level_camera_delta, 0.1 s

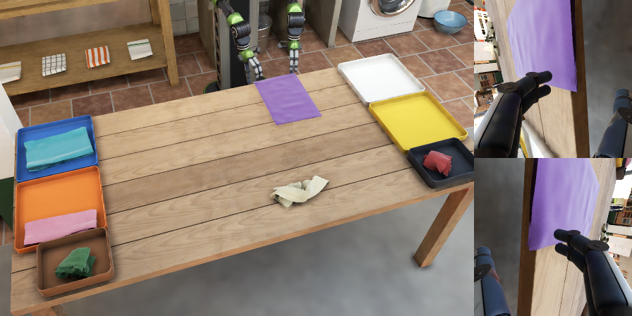R 94 1355 1770, 48 62 -62, 38 -79 -49, 90, tips 0 -97 132, 12 10 146, -12 9 146. L 276 1354 1824, -3 62 -79, 3 79 62, 90, tips 0 97 133, 12 -10 147, -12 -10 147. Base. Camera 1393, 0 74 67, 100 0 0

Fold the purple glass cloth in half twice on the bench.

R501502499500500500499t500500500i500500500m500500500 L500502499500500500499t500500500i500500500m500500500 B500500500
